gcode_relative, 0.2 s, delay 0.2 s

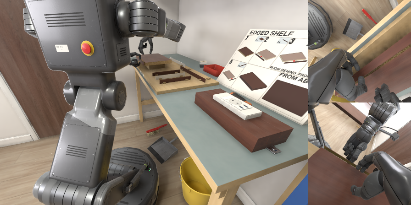R 528 -86 973, -6 -3 -100, -49 87 1, 43, tips 15 18 124, 24 76 125, 6 76 125, -10 41 66, -22 39 60. L 475 -56 919, 43 -87 -24, 10 -22 97, 8, tips 19 -31 106, 18 -62 109, 7 -44 64, -10 -42 56, -22 -42 51. Base. Camera -513 -380 1147, 85 20 -49, 22 -98 -3

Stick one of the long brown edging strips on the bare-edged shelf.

T1 G91 G1 X-8.3 Y14.3 Z-2.6 A-6.4 B-5.3 C0.5 S42.6
T2 G91 G1 X-0.6 Y-3.2 Z-0.2 A0.0 B0.0 C-0.2 S0.0
T2 M100 (index) 0.6 1.1 -0.6
